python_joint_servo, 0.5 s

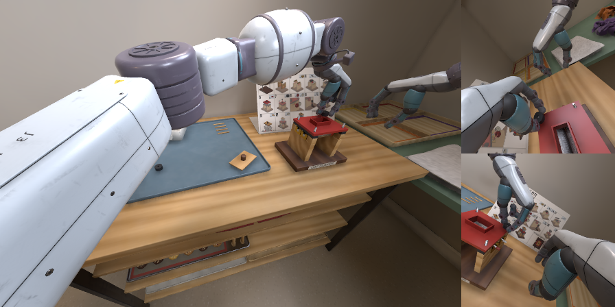R joints 138 89 -87 101 90 -61 7, 704 -590 167, 11 5 -99, 99 11 11, 45, tips 22 25 153, 29 90 155, 6 91 154. L joints 136 -13 -86 51 101 -61 -7, 781 -430 169, 0 0 -100, -31 95 0, 0, tips 8 -44 153, 37 -73 155, 9 -55 88. Torso joints 284. Camera 262 -9 405, 78 -8 -62, -11 -99 0
right.servo_j([2.400, 1.549, -1.518, 1.754, 1.577, -1.064, 0.116])
right.gripper.move(0.045)
right.move_thumb(0.022, 0.025, 0.153)
right.move_index(0.029, 0.090, 0.155)
right.move_middle(0.006, 0.091, 0.154)
left.servo_j([2.370, -0.230, -1.504, 0.896, 1.759, -1.058, -0.129])
left.gripper.move(0.000)
left.move_thumb(0.008, -0.044, 0.153)
left.move_index(0.037, -0.073, 0.155)
left.move_middle(0.009, -0.055, 0.088)
torso.move(0.284)

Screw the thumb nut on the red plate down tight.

right.move_thumb(0.022, 0.024, 0.153)
left.servo_j([2.369, -0.230, -1.503, 0.895, 1.760, -1.058, -0.131])
left.gripper.move(0.007)
left.move_thumb(0.008, -0.037, 0.153)
left.move_index(0.036, -0.080, 0.155)
